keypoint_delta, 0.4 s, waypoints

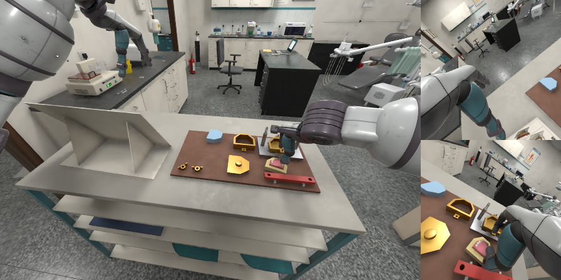R 268 414 436, 0 100 5, 26 -5 96, 24, tips 24 28 134, 25 89 136, 9 54 93. L -268 156 616, 0 100 0, -29 0 -96, 119, tips 21 14 152, 30 -130 154, 6 -130 154. Camera 504, 0 63 78, 100 0 0

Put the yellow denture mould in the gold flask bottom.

R499538502500500491505499508t500494503i499505503m500500500 L501499500500501501500501501
